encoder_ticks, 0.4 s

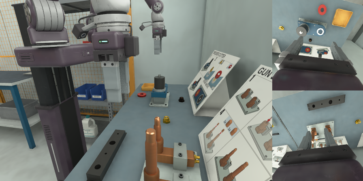R joints 31 30 14 104 0 32 -31, 395 -388 242, 0 0 -100, 1 100 0, 44. L joints 4 12 28 104 0 35 -4, 411 209 282, 1 0 -100, 0 100 0, 94. Torso joints 888. Base. Camera 516 -682 350, -25 91 -32, 97 25 -5
2398,2389,2210,3229,2050,2410,1701,44,2088,2185,2368,3233,2052,2447,2004,94,888,0,0,2048

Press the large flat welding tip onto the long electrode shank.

done
